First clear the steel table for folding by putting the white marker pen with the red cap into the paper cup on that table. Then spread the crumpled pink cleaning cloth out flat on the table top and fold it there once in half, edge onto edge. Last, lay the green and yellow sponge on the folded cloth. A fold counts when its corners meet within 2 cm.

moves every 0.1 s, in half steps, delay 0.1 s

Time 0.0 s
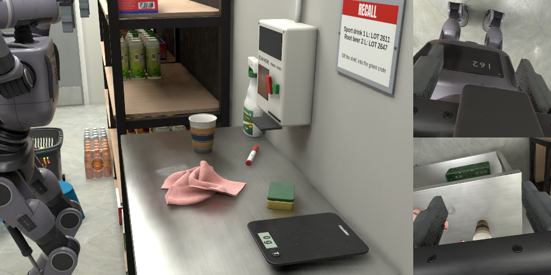C520 R396545606500600500479500598094e344525571 L391541682501600500522499402094e345516730

hold
R501500499
R505500494501506499500
R510500485504514496500
R516502476508524491500
R523504465511534488500
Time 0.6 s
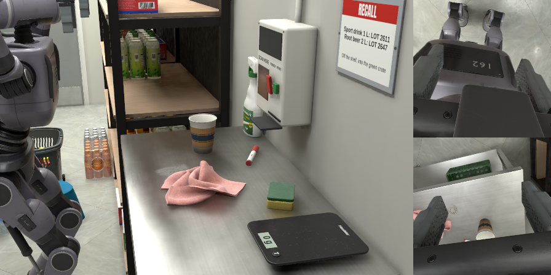C520 R398545604502600502486498599094e343526569 L391541682501600500522499402094e345516730

R530504454515542486500
R536506444519548485500e492532464
R541510435522556484500e493538459
R546516426525564484500e492542458
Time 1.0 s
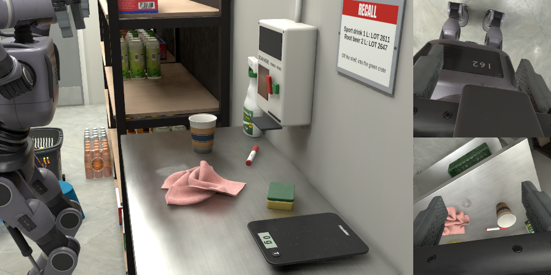C520 R404546595513599511514487598094e341530564 L391541682501600500522499402094e345516730

R552522417528570487500e493548457
R555530410532574488500e496554456
R559540406535576488500e499560456
R564550407538578491500e503564457
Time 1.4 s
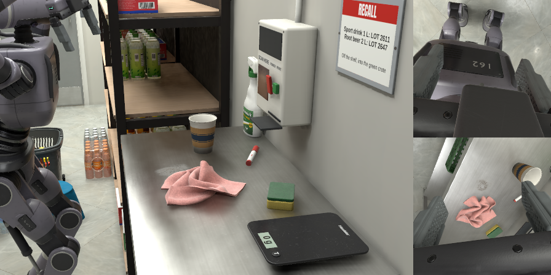C520 R415551577532593520559464572094e340541554 L391541682501600499522499402094e345516730

R568560408541580493500e512568460
R574572413542578497500e519572463
R576580423544576499500e525572469
R581586435543574500500e531574474
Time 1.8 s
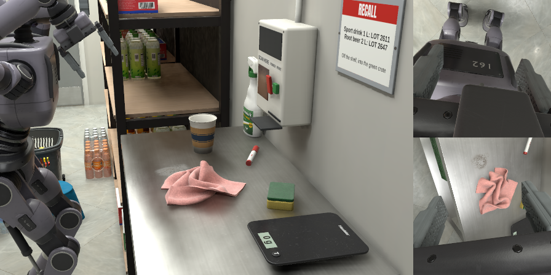C520 R430564557549584524584447513094e343556545 L390541682501600500522499402094e345515730

R585590449541570502500e538570481
R590590465541566502500e543564487
R592588483540562500500e549560493
R595582501535556499500e555556498
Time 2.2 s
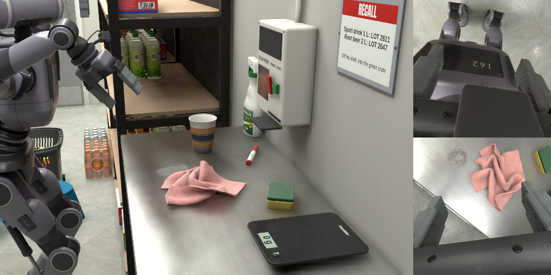C520 R449583545560577521575455452094e351572541 L391541682501600500522499402094e345516730

R596572515534550498500e560550502
R594562530531544495500
R590550543527540494500
R585540551525534493500e561524519 Le500498500
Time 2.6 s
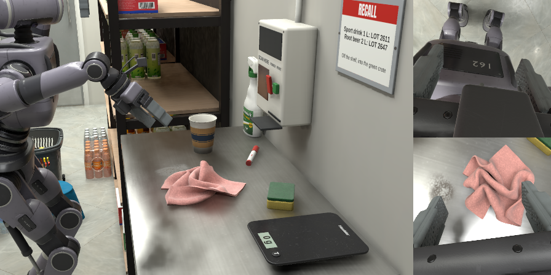C520 R470600548568571516549472417094e365583541 L391541681501600500522500402094e345516729

R582528559524528491500e558516519
R576512562521524489500e555510522
R568508562518520489500e550506522
R559500560515516489500e542500521
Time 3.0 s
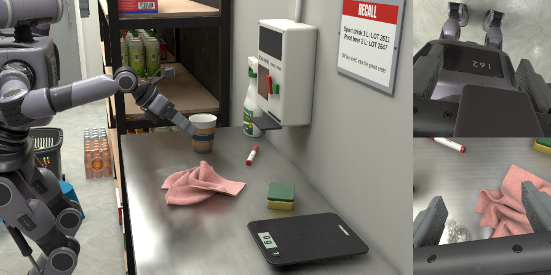C520 R489606561575565513527487405094e378587546 L391541682501600500522499402094e345515730

R550496558512512489500e538498520
R542492553512508489500e532496518
R534490546511506491500e526494515
R527490539508504491500e522496514
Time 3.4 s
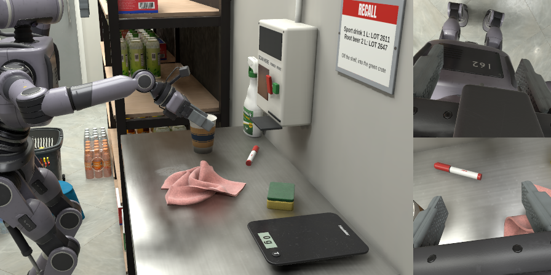C520 R501605575581557512517497401094e388587552 L391541682501600500522499402094e345516730

R519492530505502494500e515498510
R513494519504502496500e510496506
R506496508
R500500503
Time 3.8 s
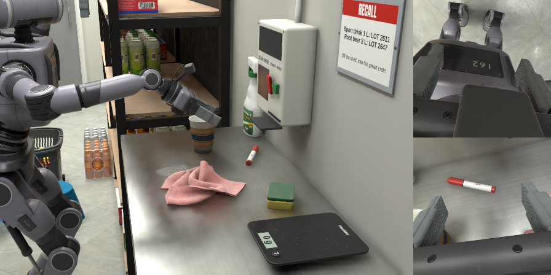C520 R505604580584553512514500401094e391586554 L391541682501600500522500402094e345515730

hold
hold
R523528507501500499496
R545556513501498496500
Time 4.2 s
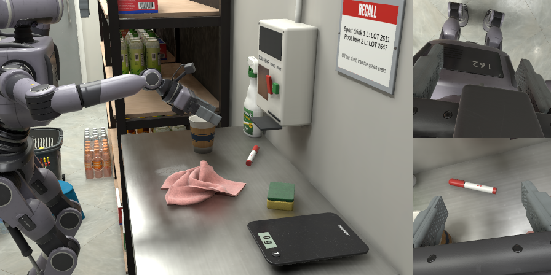C520 R505604581584553512514500401094e391586554 L391541682501600500522499402094e345515730

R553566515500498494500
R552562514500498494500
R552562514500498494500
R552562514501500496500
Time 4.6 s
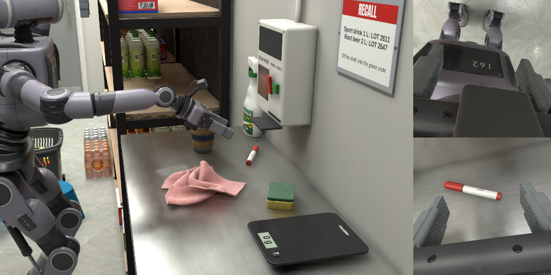C520 R517618584586549514516500401090e401592563 L390541682501600500522499402094e345515730

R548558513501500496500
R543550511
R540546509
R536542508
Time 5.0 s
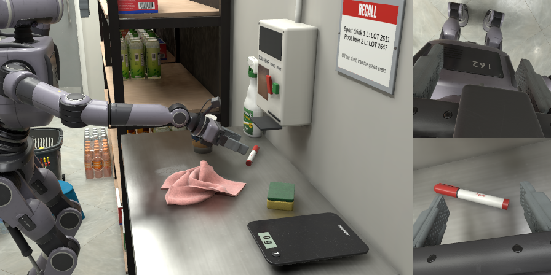C520 R527629586587547515516500401090e407597572 L391541682501600500522500402094e345515730

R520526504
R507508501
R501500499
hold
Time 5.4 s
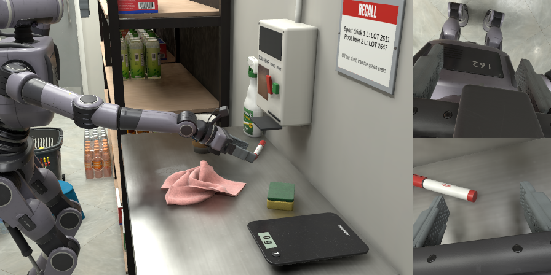C520 R532635587587547514516500401090e412601582 L391541682501600500522500402094e345515730

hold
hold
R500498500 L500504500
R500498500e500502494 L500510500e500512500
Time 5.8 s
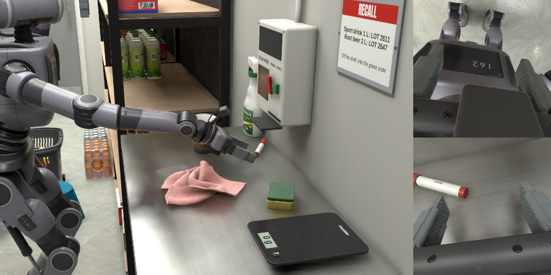C520 R532635587587547514516500401090e412601582 L391541682501600500522499402094e345515730

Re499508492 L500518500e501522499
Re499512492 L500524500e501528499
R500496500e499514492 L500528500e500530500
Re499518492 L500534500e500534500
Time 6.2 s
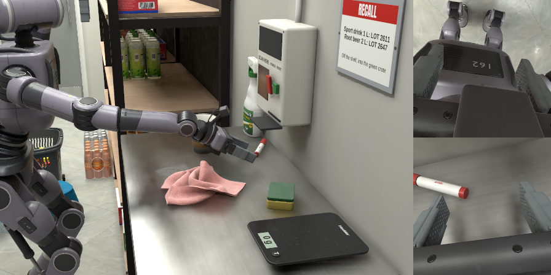C520 R532635587587547514516500401090e412602580 L391546682501600500522500402094e345519730

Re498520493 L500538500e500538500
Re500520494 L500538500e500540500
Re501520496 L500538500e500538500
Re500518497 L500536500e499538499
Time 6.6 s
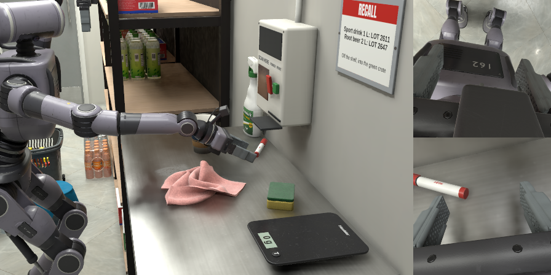C520 R531635587587547514516500401090e411608578 L391556682501600500522499402094e345530730

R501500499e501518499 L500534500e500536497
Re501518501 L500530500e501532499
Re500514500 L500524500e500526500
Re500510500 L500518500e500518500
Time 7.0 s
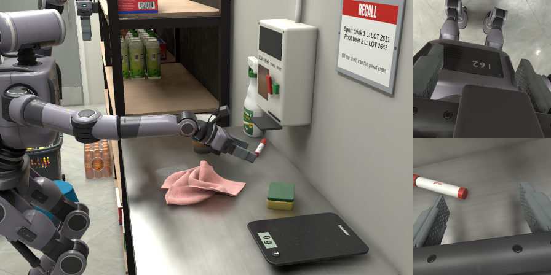C520 R532635587587547514516500401090e412611578 L391562682501600500522499402094e345537730

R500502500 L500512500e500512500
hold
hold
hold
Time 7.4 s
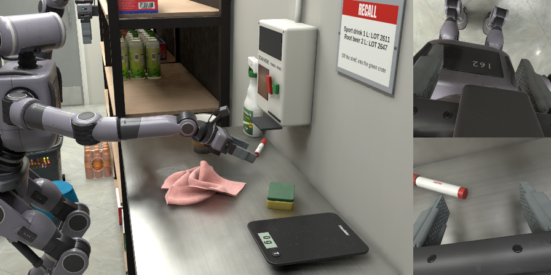C520 R532635587587547514516500401090e412612578 L391564682501600500522499402094e345538729

hold
R514490493501510490504
R529478488503518479500
R539482492501518477500
R539496495500516482500
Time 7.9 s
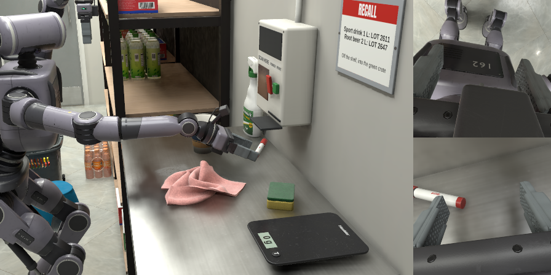C520 R536632586592538507508500400090e414613582 L391564682501600500522500402094e345538730

R524502497499510489500
R508500497
hold
hold
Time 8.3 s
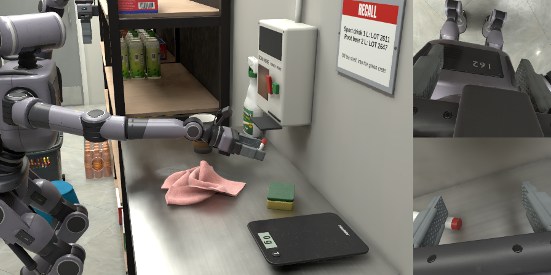C520 R540632585595531501502500400094e416613587 L391564682501600500522500402094e345538730

L500500500
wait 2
R500502500
R500504500
R500506500
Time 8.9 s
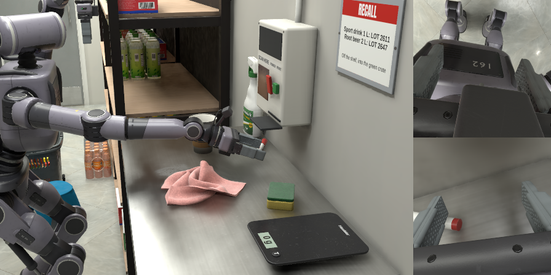C520 R540632585595532501502500400094e416614587 L391564682501600500522499402094e345538730

R500506500
R500506500
R500506500
R500508500
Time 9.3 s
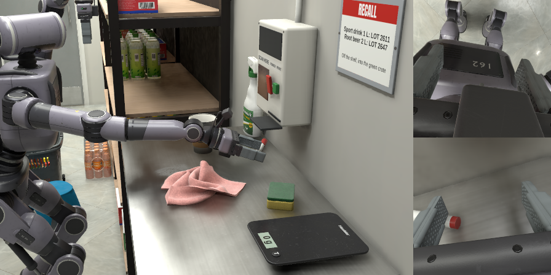C520 R540633585595532501502499400094e416614588 L391564682501600500522499402094e345538730

R500508500
R499506501
R499506501
R500500500
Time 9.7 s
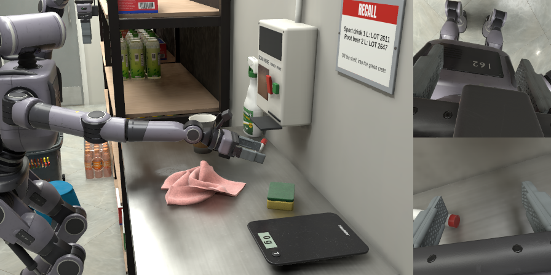C520 R540634585595531501502500400094e416615587 L390564682501600500522499402094e345538730

hold
R501500499500500500500
hold
hold
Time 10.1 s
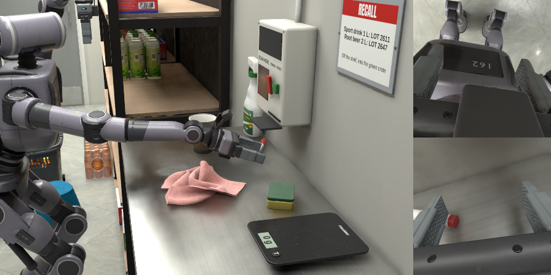C520 R540634585595531501501500400094e416615588 L391564682501600500522500402094e345538730

hold
hold
R499502501
hold
R497504492
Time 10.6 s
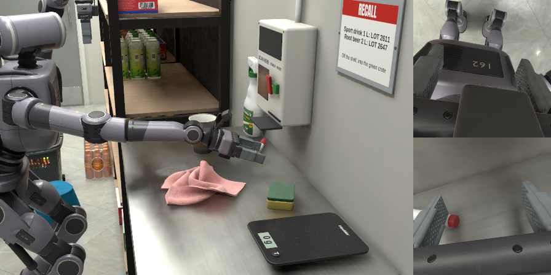C520 R540634585595531501502500400094e416615587 L391564682501600500522499402094e345538730

R493504486
R490504481
R489504479
R489504479
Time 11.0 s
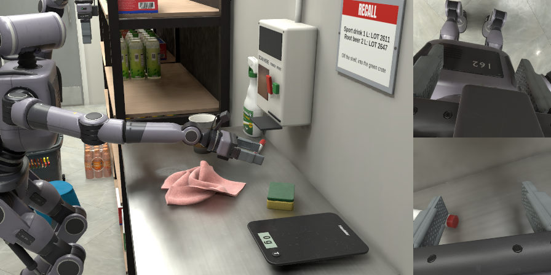C520 R539634582595531502502500400094e415615584 L390564682501600500522499402094e345538730

R489504479
R489504479
R489504479
R490504478
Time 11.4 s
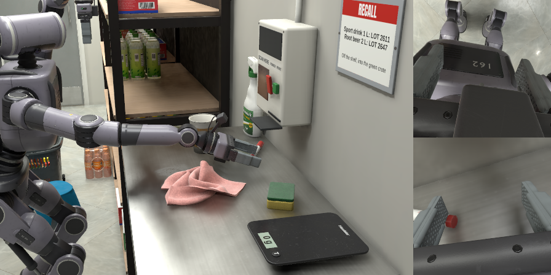C520 R536635578595531502502500400094e412615578 L390564682501600500522499402094e345538730

R490504478
R490504481
R490504481
hold
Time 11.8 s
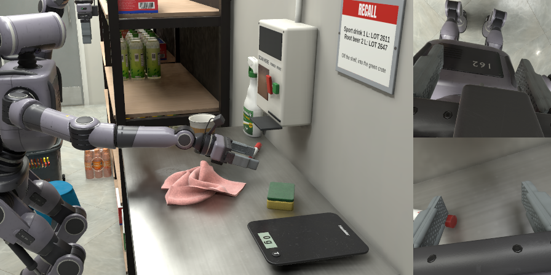C520 R534635574595531502501500400094e410615575 L390564682501600500522499402094e345538730

R498504496
hold
hold
R500492503499500501474
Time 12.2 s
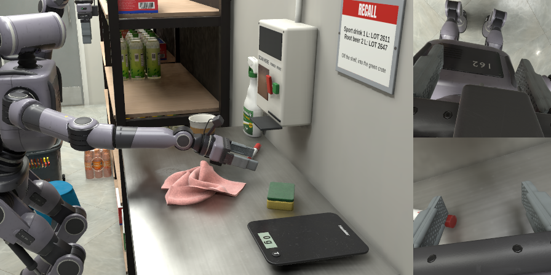C520 R533635573595531502502500400094e409615574 L390564682501600500522499402094e345538730

R499484507499496501500
R500484527498488506500
R499494547498480511500
R498500557498474511500
